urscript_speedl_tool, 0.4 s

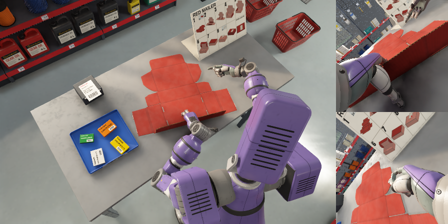R 328 1164 812, -90 33 -29, -8 53 84, 0, tips 33 78 94, 29 110 121, 5 40 64, -10 37 59. L 195 1216 519, -2 100 9, 28 9 -95, 96, tips 15 12 123, 21 -105 124, 4 -106 125, -13 -107 122. Base. Camera 1235, 5 90 43, 100 -6 0

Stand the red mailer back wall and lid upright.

speedl(in_tool([0.007, -0.011, -0.003, 0.07, 0.15, 0.17]), a=5) # right
rq_move(255) # right
set_thumb([0.000, 0.000, 0.000]) # right
set_index([0.000, 0.000, 0.000]) # right
set_middle([0.000, 0.000, 0.000]) # right
set_ring([0.000, 0.000, 0.000]) # right
speedl(in_tool([0.011, 0.002, -0.001, 0.01, -0.02, -0.02]), a=5) # left
rq_move(0) # left
set_thumb([0.000, 0.000, 0.000]) # left
set_index([0.000, 0.000, 0.000]) # left
set_middle([0.000, 0.000, 0.000]) # left
set_ring([0.000, 0.000, 0.000]) # left
set_base([0.000, 0.000, 0.000])
